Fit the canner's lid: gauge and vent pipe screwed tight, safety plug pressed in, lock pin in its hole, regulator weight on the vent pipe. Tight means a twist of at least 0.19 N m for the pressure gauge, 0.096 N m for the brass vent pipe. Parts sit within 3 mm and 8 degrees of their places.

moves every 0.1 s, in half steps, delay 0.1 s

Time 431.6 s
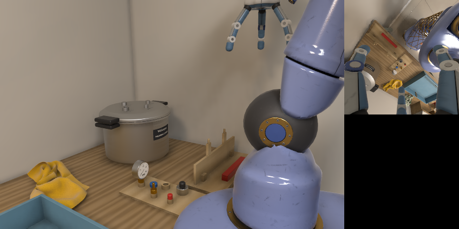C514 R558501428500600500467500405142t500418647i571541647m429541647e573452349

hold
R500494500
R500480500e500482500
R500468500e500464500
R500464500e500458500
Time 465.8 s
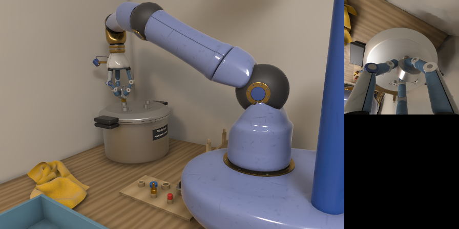C514 R448542506500600500568500573020t500483646i517506646m485511646e486484434

R497496505500516500500i479499491
R499498506500516500500t500513494i479500491m515487491
R500496504502516501500
R500500500500498500500i478501491m514486491
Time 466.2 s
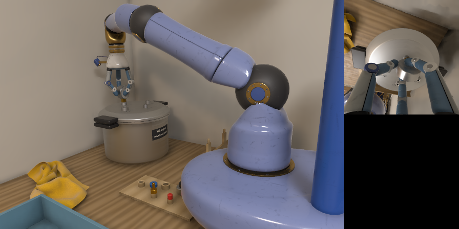C514 R448542506500600500576500566020t500484646i517506646m485511646e485486434

hold
Ri478501491m514485490
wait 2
Rt500509496i485497493m512490493
R502498501t500503499i494500498m504497498
Rt500499500i500501500m500501500
Rt500499500i501501500m499501500
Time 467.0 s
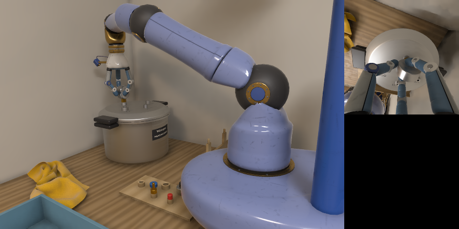C514 R448542506500600500573500568023t500482646i519507646m483511646e486485434

Rt500498500i501502500m499501500
Ri501502500m498501500
Rt500494500i504504500m495503500
Rt500494500i504506500m495502500
hold
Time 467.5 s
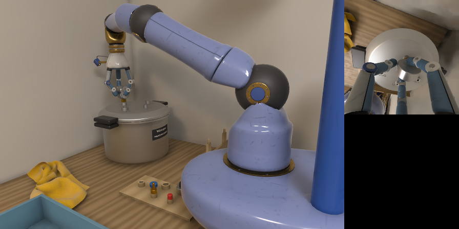C514 R448542506500600500573500568032t500477646i522510646m479513646e486485434

Rt500497500i501503500
R500496500
R500480500
R501462498
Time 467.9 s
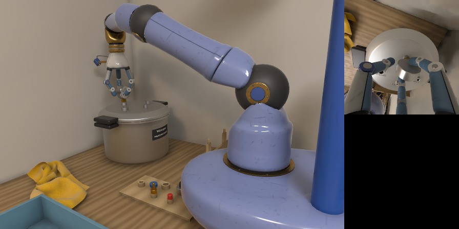C514 R448540506500600500573500568036t500474646i523513646m478513646e486485435

R502446490500496500500
R503440475500488500500i499499500m500499500
R506446443500460500500t500503499i497498499m504497499
R509462414500432500500t500501500i499500500m501499500
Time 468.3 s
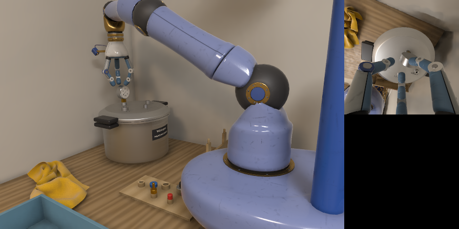C514 R449529501500600500564500577035t500475646i522513646m478513646e488478430

R512478393498418499500t500502499i498499499m503499499e510430392
R514488390498414499500t500505499i494497498m506497498
R516494390499412497500t500500501i500500501m501500500
R516498390499412497500t500502499i497498499m503498499
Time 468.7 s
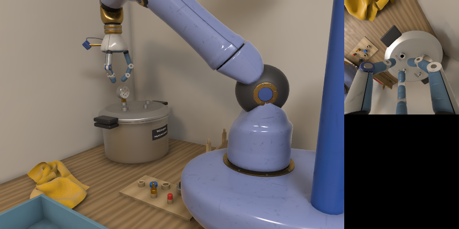C514 R451526478499600500508500600026t500478646i519511645m483510645e493463408

R517502391499412497500t500497501i503501502m496502502
R518506394499414497500i501501501m497501501
R518508394499414497500t500498501i502501501e571454451
R516510393498412499500m499500500e575458462
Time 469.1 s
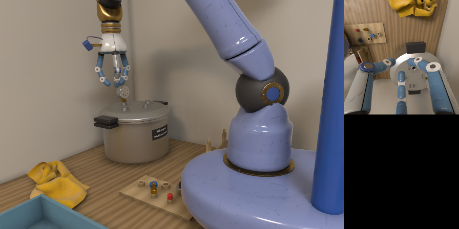C514 R456527456500600500448500586031t500476646i520512646m480512646e508451395

R516510390498412499500t500501500
R517510391499414497500
R516510393499414497500
R516510395498414499500
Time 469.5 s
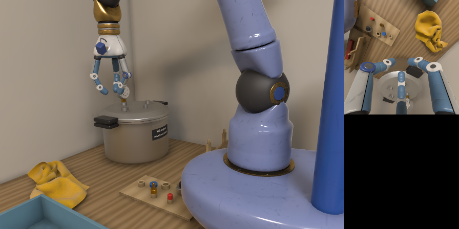C514 R459529433500600501408500538031t500477646i521512646m480511646e525444392

R517510397498416499500
R516510404498424499500
R511508424498440499500
R507506446498458499500
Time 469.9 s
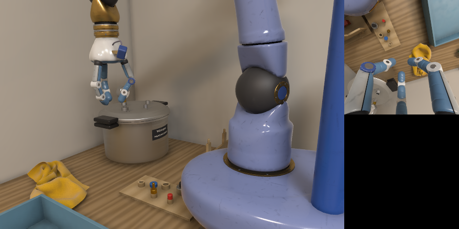C514 R463531414500600501401500485031t500477646i521512646m480511646e536441395

R504504473498478499500
hold
R500500500
hold
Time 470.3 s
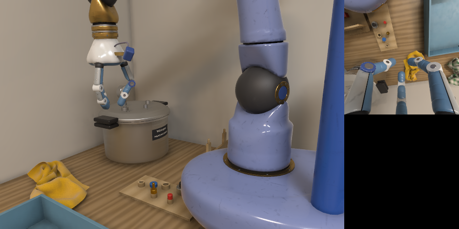C514 R463532410500600500403500475031t500477646i521512646m480511646e537441395

hold
B493496500
B482490500
B471484500
B464480500
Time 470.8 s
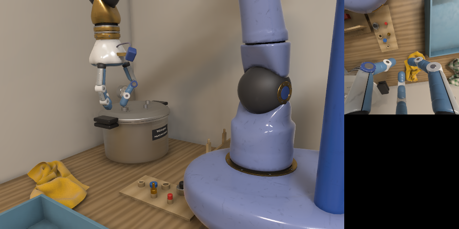C514 R468532411500600500403500475031t500477646i521512646m480511646e545441396

B463479500
B468482500
B477487500
hold
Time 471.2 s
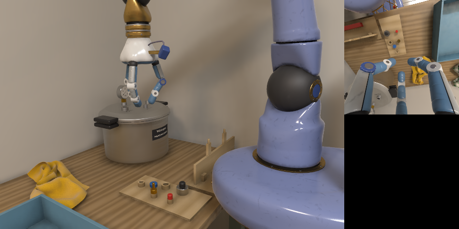C514 R485532414500600500403500475031t500477646i521512646m480511646e560441399

hold
hold
hold
hold
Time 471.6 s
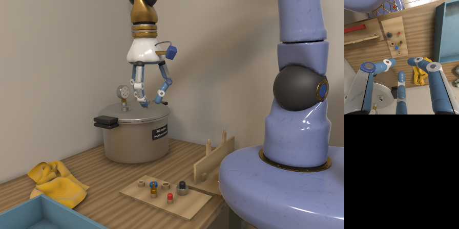C514 R486532415500600500403500475031t500477646i521512646m480511646e560441399

hold
hold
hold
R502520501
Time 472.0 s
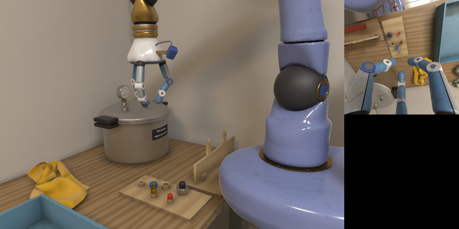C514 R486532415500600500403500475031t500477646i521512646m480511646e560441399

R500544500
R501572498
R501594498
R503616499
